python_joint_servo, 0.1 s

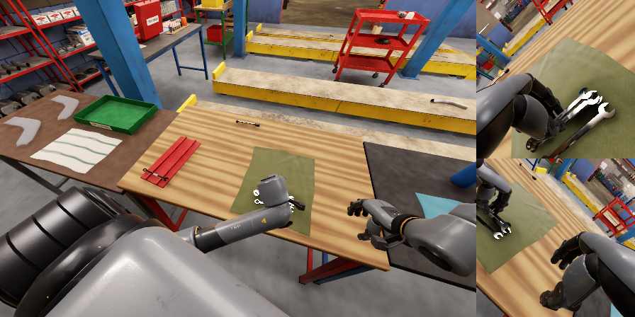R joints 64 87 -80 126 -122 40 -135, 455 -161 144, 0 0 -100, 91 42 0, 50, tips 17 13 124, 27 80 125, 6 80 124, -16 80 121. L joints 0 14 -41 112 -19 -80 54, 479 91 37, 0 0 -100, -98 -18 0, 5, tips 17 -35 124, 25 -58 124, 6 -55 124, -14 -43 56. Torso joints 780. Base. Camera 116 40 651, 55 34 -76, 52 -85 0
right.servo_j([1.124, 1.523, -1.391, 2.202, -2.135, 0.694, -2.350])
right.gripper.move(0.050)
right.move_thumb(0.017, 0.013, 0.124)
right.move_index(0.027, 0.080, 0.125)
right.move_middle(0.006, 0.080, 0.124)
right.move_ring(-0.016, 0.080, 0.121)
left.servo_j([-0.001, 0.249, -0.709, 1.949, -0.329, -1.396, 0.940])
left.gripper.move(0.005)
left.move_thumb(0.017, -0.035, 0.124)
left.move_index(0.025, -0.058, 0.124)
left.move_middle(0.006, -0.055, 0.124)
left.move_ring(-0.014, -0.043, 0.056)
torso.move(0.780)
base.move(0.000, 0.000, 0.000)

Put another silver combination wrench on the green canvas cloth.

right.move_thumb(0.016, 0.013, 0.124)
right.move_index(0.026, 0.080, 0.125)
left.servo_j([-0.004, 0.263, -0.709, 1.950, -0.311, -1.372, 0.919])
left.gripper.move(0.000)
left.move_thumb(0.018, -0.046, 0.120)
left.move_index(0.025, -0.054, 0.123)
left.move_middle(0.006, -0.048, 0.121)
left.move_ring(-0.013, -0.043, 0.056)
